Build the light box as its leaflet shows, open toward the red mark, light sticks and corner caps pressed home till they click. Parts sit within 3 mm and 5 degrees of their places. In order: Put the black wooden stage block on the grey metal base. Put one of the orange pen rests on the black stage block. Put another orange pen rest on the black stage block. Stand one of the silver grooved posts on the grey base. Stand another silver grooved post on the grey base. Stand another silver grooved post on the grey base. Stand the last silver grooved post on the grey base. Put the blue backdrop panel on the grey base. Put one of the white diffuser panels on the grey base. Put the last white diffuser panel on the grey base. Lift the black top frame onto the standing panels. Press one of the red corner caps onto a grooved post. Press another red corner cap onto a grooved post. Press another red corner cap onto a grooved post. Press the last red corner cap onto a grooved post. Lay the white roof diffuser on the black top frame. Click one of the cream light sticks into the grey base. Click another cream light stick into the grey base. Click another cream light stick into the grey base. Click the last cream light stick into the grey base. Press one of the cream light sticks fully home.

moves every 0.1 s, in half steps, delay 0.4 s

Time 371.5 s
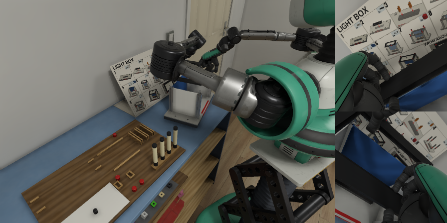C538 R551614484503600500410503543018t516524607i517568608m507545563r490543556l478542551e656568475 L508612477501600501591500458018t517476607i518431608m506455563r490457556l478458550e497556386

R502500501 L502500501
R502504499 L504504499
R502506499 L504508499502500501500
R502508499502500499500 L504510499
R502510499 L504512499
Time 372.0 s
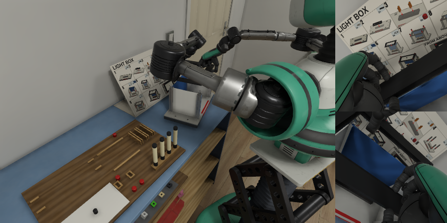C538 R550614484503600500410503543018t516524607i517568608m507545563r490543556l478542551e656568475 L508612477501600501590500457018t517476607i518431608m506455563r490457556l478458550e497556386

R505512497 L504512499502500499500
R505512497502500499500 L504512499
R502510499 L502510499
R502508499 L502508499
R502508499 L502508499
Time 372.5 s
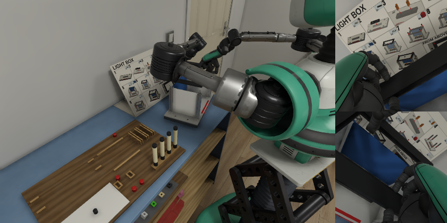C538 R551616484504600501410503543018t516524607i517568608m507545563r490543556l478542551e657569475 L509615477501600502590500457018t517476607i518431608m506455563r490457556l478458550e497557387

R501508498 L502508499
R500506500 L500508500
R498504499 L500506500
R499502498 L501504498
R501502498
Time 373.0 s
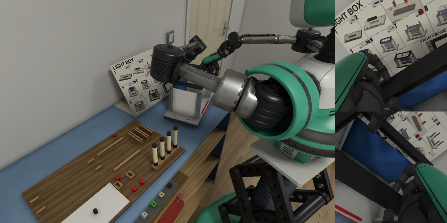C538 R552619484504600502410503543018t516524606i517568608m507545563r490543556l478542551e658570475 L509618477502600503590500457018t517476607i518431608m506455563r490457556l478458550e496559387

Rt501506497
hold
hold
hold
hold
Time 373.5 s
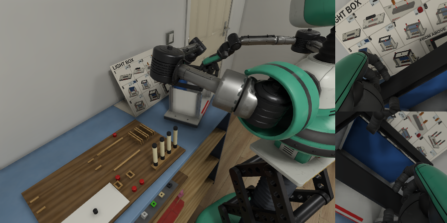C538 R552621484504600502410503543018t516524606i517568608m507545563r490543556l478542551e657571475 L509620477502600503590500457018t517476607i518431608m506455563r490457556l478458550e496559387

L502498501
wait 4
L502500501
R500500500
R500502500 L502500501
R500502500 L502502501
R500502500 L502504501
R501504498 L501504498
R501504498 L501504498
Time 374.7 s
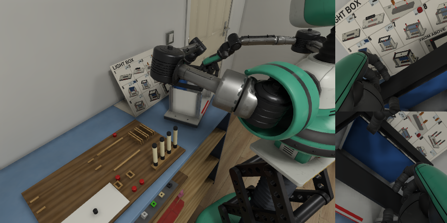C538 R552621484504600502410503543018t517524606i517568608m507545563r490543556l478542551e658571475 L509620477502600503591500457018t517476607i518431608m506455563r490457556l478458550e496559387

R500504500 L500504500
R500502500 L502504501
R500502500
L502502499
hold
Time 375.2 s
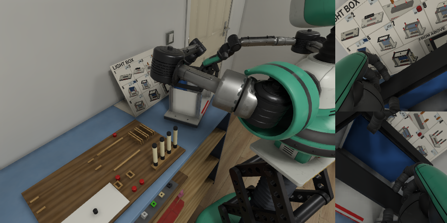C538 R552622484504600502410503543018t517524606i517568608m507545563r490543556l478542551e658572475 L509621477502600503590500457018t517476607i518431608m506455563r490457556l478458550e496560387

R499498498
hold
hold
hold
hold
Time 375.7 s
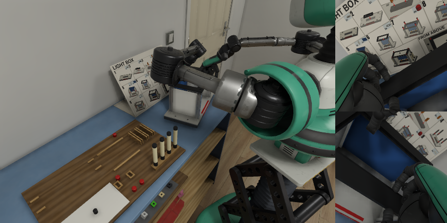C538 R552623484504600502410503543018t517524606i517568608m507545563r490543556l478542551e658572475 L510622477502600503591500458018t517476607i518431608m506455563r490457556l478458550e496561387

R499500498 L502500501t502494498i501509496
R499502498 L502502499
R499502496 L502504499
R501502496 L501504498
R501504498 L501504498
R501504498 L501504498
R501504498 L502504501
R499504498 L502504501
R498504499 L502504501
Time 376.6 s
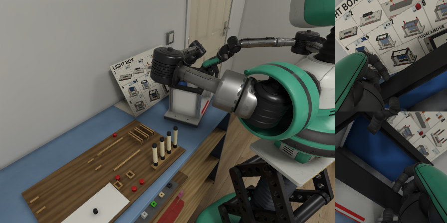C538 R552624484504600502410503543018t517524606i517568608m507545563r490543556l478542551e658573475 L509623477502600503590500457018t517477607i517431608m506455563r490457556l478458550e496561387

R498504499 L502504501
L502502501
R501502498
L502500499
hold
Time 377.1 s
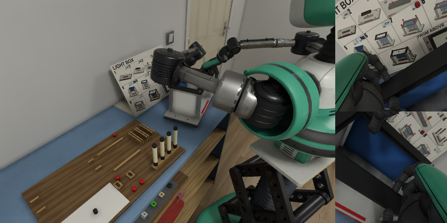C538 R552625484504600502410503543018t517524606i517568608m507545563r490543556l478542551e657573475 L509625477502600503590500457018t517477607i517431608m506455563r490457556l478458550e496562387

hold
Rt500505498i501494498 Lt501495498i501507497
Rt500502499i500498499 Lt500498499i500502499
Rt500499500i500501500 Lt500501500i500499500
Rt500498500i500501500 Lt500502500i500499500
Rt500498500i500501500 L500500500t500503500i500499500
Rt500497500i500502500 Lt500503500i500498500
Rt499494500i499506500m500500502r500499501l500499501 Lt499505500i499494499m500500502r500501501l500501501
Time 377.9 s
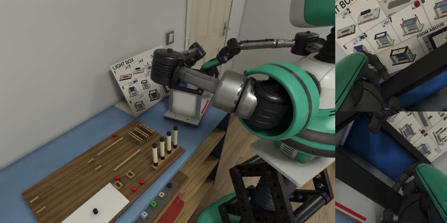C538 R552626484504600502410503543018t517524607i517569608m507545563r490543556l478542551e658574475 L510625477502600503590500457018t517476607i517430608m506455563r490457556l478458550e496562387

R500500500t499494500i499507499m500499506r500499502 Lt499505500i499493499m500501506r500501502l501503503
Rt499497500m500500506r500498506l500498505 Lm500502507r500502506l500501504
Rt500499500i500502500m500500506r500499504l501499504 Lt500501500i500499500m500501507r500501504l500501503
Rm500500505r500497504l501498504 Lm500500505r500503504l501500505
Rm500499504r500499505l501500504 Lm500499504r500501505
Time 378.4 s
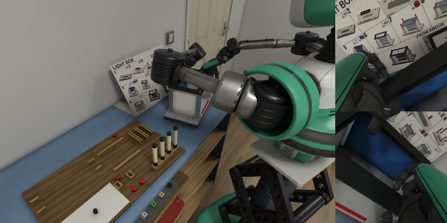C538 R552626484504600502410503543027t516518607i516575608m507545564r490543556l478541551e657574475 L510625477502600503590500457026t516482607i516425608m506455564r490457556l478459551e496562388

Rl500500504 Ll501500504
Rm500500501r500501503l500500502 Lm500500501r500499503l500500502
Rl500500501
Rm500500501
R500498500
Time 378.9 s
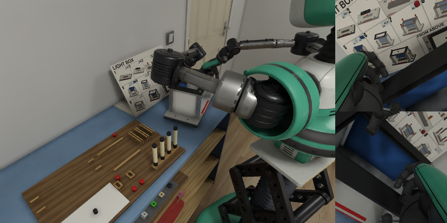C538 R552626484504600502410503543030t516516607i516578608m507544573r490540564l479539558e657574475 L510625477502600503590500457029t516484607i516423607m506456574r490460564l479461558e496562388

R500496500 L500496500
R500488500 L502490501
R500480500 L500482500
R499474502 L501476498e499484496
R502470501 L501472498
R502468501 L499470498
R504470501500502500500 L495468495500502500500
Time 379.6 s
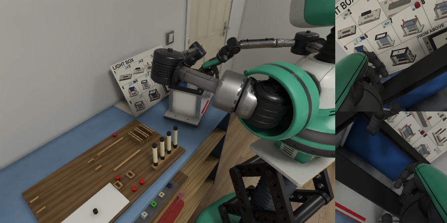C538 R552625484504600502410503543030t516516607i516578608m507543574r490540566l479539560e657573475 L510624477502600503591500457029t516484607i516423607m506457574r490460566l479461559e496562388

R515474504e515484500 L481474486500504500500
R529478506500504500500 L465480476500504500500
R543482510499506502500 L448486462498506499500e475492449
R554482513499506502500 L436488455498510501500
R562484516499506502500 L431494449498512501500
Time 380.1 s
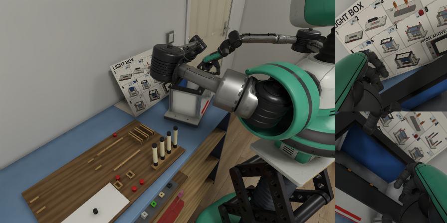C538 R553617484504600502410503544030t516516607i516578608m507543574r490540566l479539560e658571475 L509616476502600503590500456029t516484607i516423607m506457574r490460566l479461559e496558386

R562488516498508499500 L430498447498510501500
R562488518498508499500 L429494449499510502500
R563488518500508500500 L429494451499510502500e484504431
R566486517500508500500 L433498452498508501500
R565484514499506502500 L435504450498508501500
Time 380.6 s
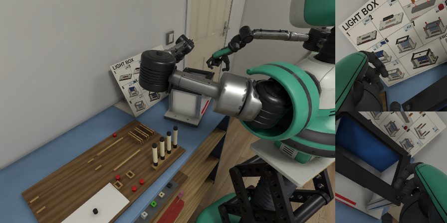C538 R566612488502600501412502548030t516516607i516578608m507543574r490540566l479539560e670568473 L493614465501600502586500450029t516484607i516423607m506457574r490460566l479461559e489558372

R564486516498506501500 L437518451498508499500
R562488518498508499500 L439532451500506500500
R562486518500508500500 L441544452
R562486516500506500500 L440550454500502500500
R564488516498508499500 L441550452500504500500
